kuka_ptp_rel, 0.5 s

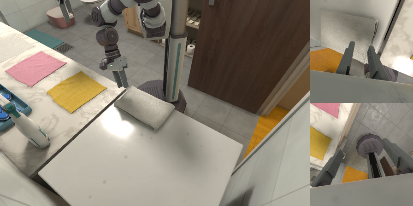R joints 150 -14 -146 72 -22 74 -165, 517 47 1077, 0 0 -100, 0 -100 0, 104. L joints -11 140 -2 136 -72 13 3, 276 505 931, -15 47 -87, 64 -63 -45, 33. Torso joints 574. Camera 245 1117 1540, -12 -62 -77, -98 18 0

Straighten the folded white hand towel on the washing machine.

R: PTP_REL {A1 -0.51, A2 0.01, A3 -0.47, A4 -0.56, A5 0.16, A6 0.23, A7 -0.29}
L: PTP_REL {A1 26.62, A2 -3.05, A3 -14.32, A4 -5.55, A5 3.91, A6 9.13, A7 -15.28}
